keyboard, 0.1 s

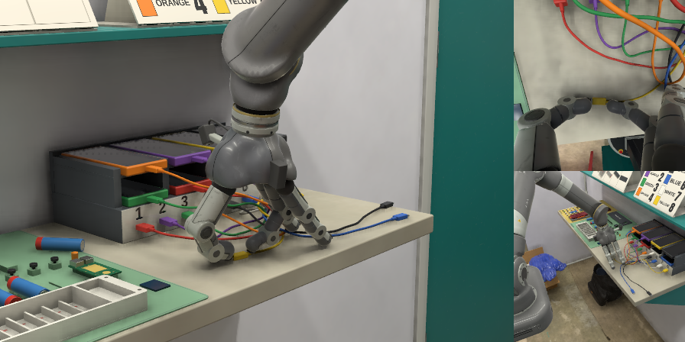R -25 343 1048, -12 98 17, 79 -1 61, 23, tips 0 -25 158, 30 116 164, 0 22 160, -30 122 159. Camera 352, 0 22 98, 100 1 0

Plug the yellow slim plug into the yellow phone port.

> x9
